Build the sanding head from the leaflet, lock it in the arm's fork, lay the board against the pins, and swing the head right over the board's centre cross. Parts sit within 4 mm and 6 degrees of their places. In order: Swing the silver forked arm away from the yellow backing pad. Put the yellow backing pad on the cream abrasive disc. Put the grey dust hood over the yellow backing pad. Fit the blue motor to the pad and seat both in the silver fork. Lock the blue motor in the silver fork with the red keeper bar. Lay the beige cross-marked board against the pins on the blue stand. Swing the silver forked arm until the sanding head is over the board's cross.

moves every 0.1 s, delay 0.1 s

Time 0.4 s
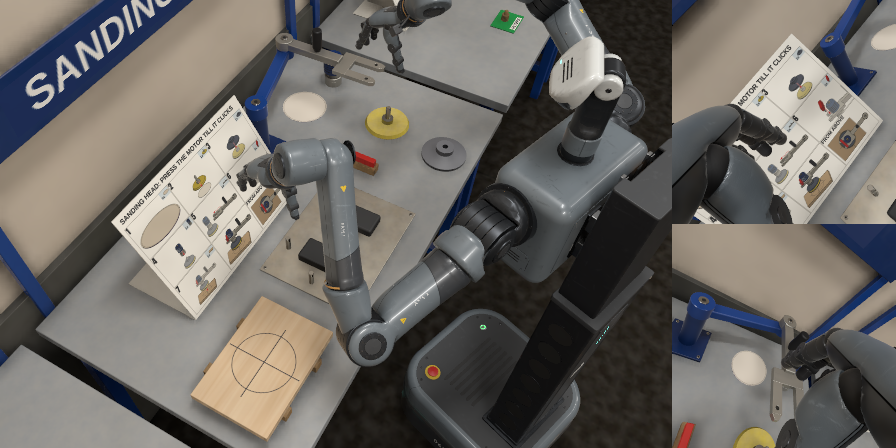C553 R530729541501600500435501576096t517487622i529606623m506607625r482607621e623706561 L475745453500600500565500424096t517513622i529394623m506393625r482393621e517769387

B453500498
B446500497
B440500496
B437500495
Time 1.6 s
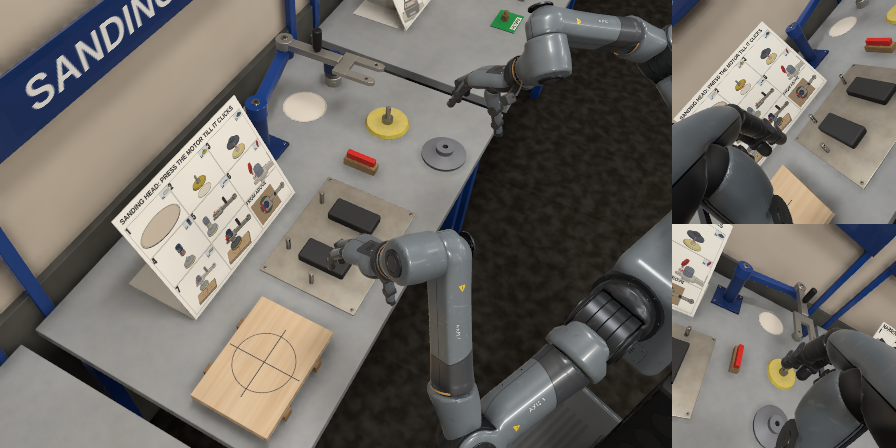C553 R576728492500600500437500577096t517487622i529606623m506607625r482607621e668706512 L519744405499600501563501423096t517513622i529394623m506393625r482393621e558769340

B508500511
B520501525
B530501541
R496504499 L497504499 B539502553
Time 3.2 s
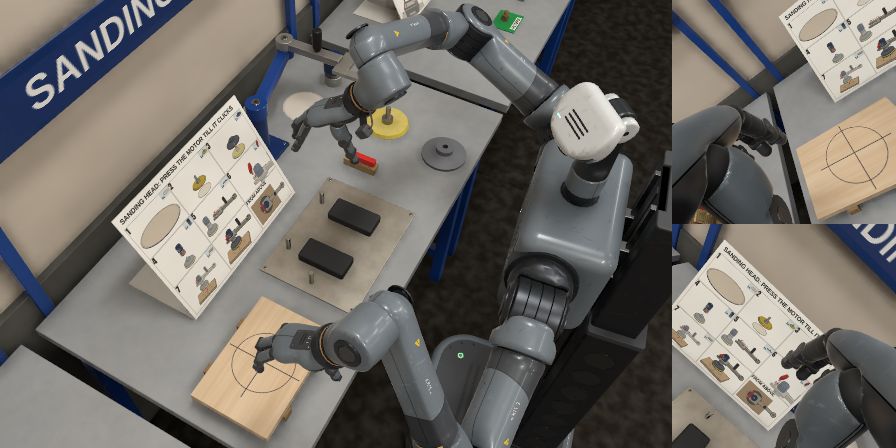C553 R499729469501600500408501538096t517487622i529606623m506607625r482607621e573706529 L489744366500600500592500462096t517513622i529394623m506393625r482393621e557769326

R502503500
hold
hold
hold
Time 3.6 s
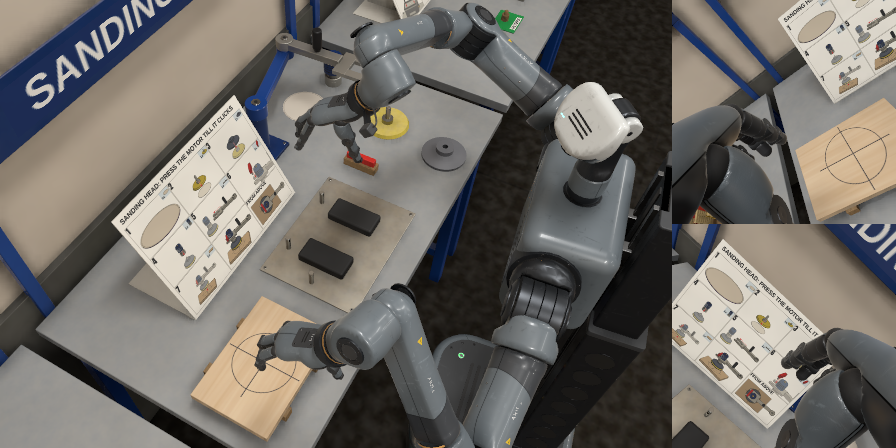C553 R500729469500600500408500539096t517487622i529606623m506607625r482607621e574706529 L490744366500600500592501461096t517513622i529394623m506393625r482393621e557769326

hold
hold
hold
R499503520500502500500t500503501i500497501m500497500r500497500 L499501500
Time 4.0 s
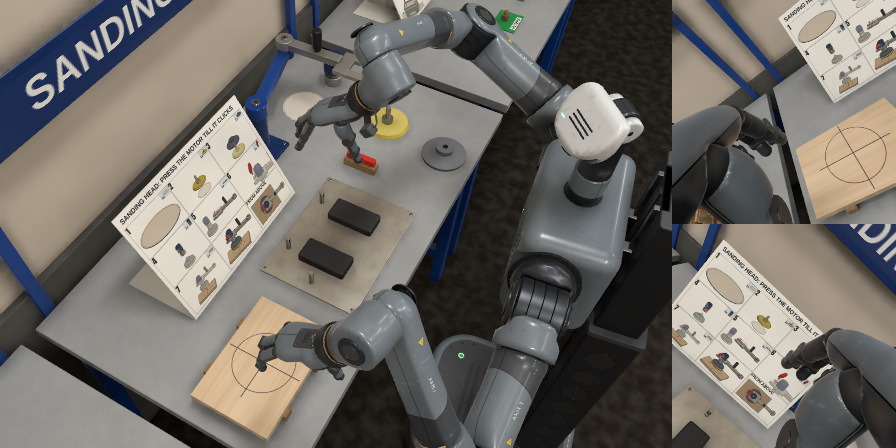C553 R500729469500600500408500538096t517487622i529606623m506607625r482607621e573706529 L490744366499600500592501462096t517513622i529394623m506393625r482393621e557769326

R499505540500503500500t500508502i499492501m500491500r501491500 L500501500
R500507552500504500500t500511501i499489501m500488500r501488500
R500509554500505500500t500511501i499488500m500488500r501489500
R499508552500505500500t500511500i499489500m500488500r501488500
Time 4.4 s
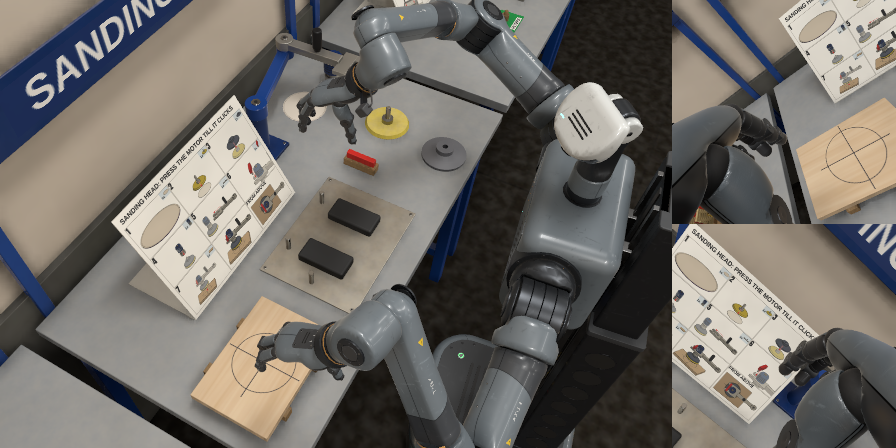C553 R500730486500600500410500543083t517497624i528596625m506597625r483596621e579708537 L490744366500600500592501462096t517513622i529394623m506393625r482393621e557769326

R499508551500504500500t500511500i499490500m500489500r501489500
R499508552500504500500t500507500i500496500m500498500r501494500
R499509553500504500500t500500499m500499500r500499500
R499509554500505500500t500502500i500498500m500497500r500499500
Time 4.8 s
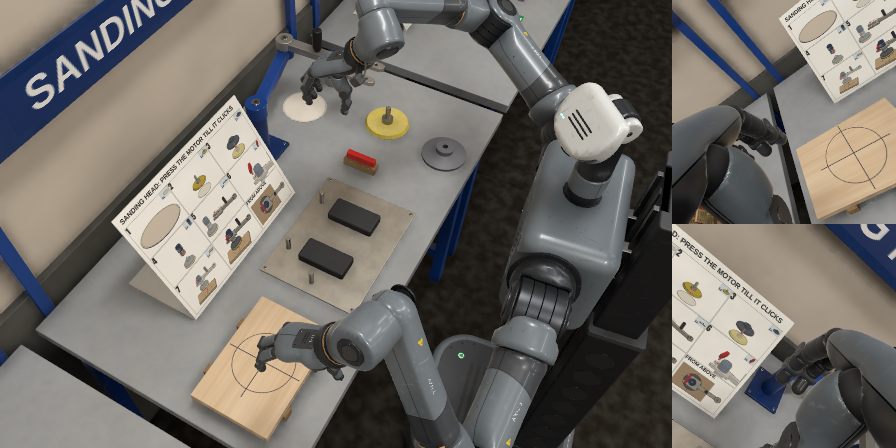C553 R500732509500600500413500549062t517508624i527586625m506587625r484585621e589712547 L490744365500600500592501462096t517513622i529394623m506393625r482393621e557769326

R499508552500505500500t500511500i499493500m500495500
R499508552501505500500t500503500i500498500m500498500r500498500
R499508552501505500500t500507500i500496500m500498500
R499508552500504500500t500496500i500502500m500501500
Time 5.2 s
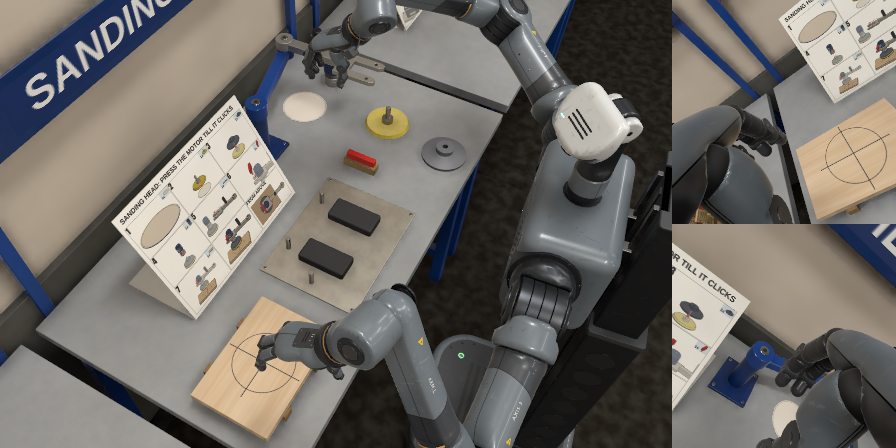C553 R499735532500600500416500555054t517513624i527582625m506584625r484584621e597715552 L490744366500600500592501462096t517513622i529394623m506393625r482393621e557769326

R499508553500504500500t500497500m500501500
R499508553500505501500m500501500
R499509553501505500500
R499508552501504500500
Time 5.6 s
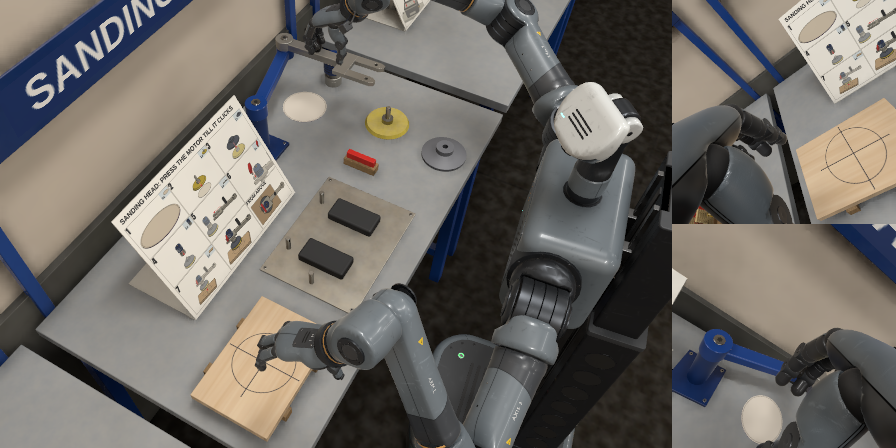C553 R499737556500600500420500560057t517510624i527583625m506584625r484584621e602718555 L490744366500600500592501462096t517513622i529394623m506393625r482393621e557769326

R499508552500504500500
R499508552500505501500
R499509552501505501500
R499509549501504500500
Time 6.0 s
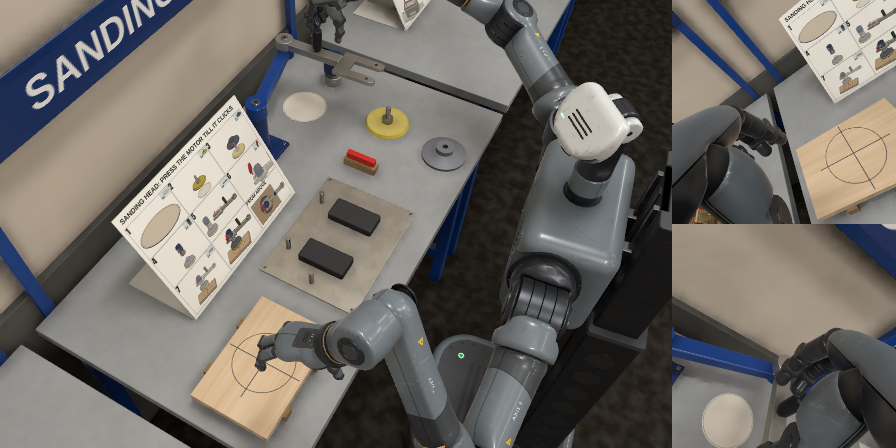C553 R499740579500600500425500566057t517510624i527583625m506584625r484584621e602720556 L490744366499600500592501462096t517513622i529394623m506393625r482393621e557769326

R499507543500504500500
R499505525
hold
R500502499
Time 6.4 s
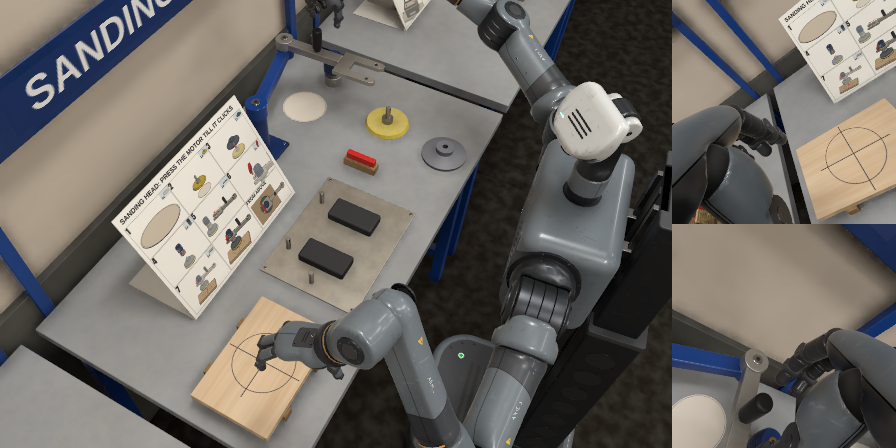C553 R499742594501600499427501569057t517510624i527583625m506584625r484584621e598721555 L490744366500600500592501462096t517513622i529394623m506393625r482393621e557769326

hold
hold
hold
R500504500
R500505500
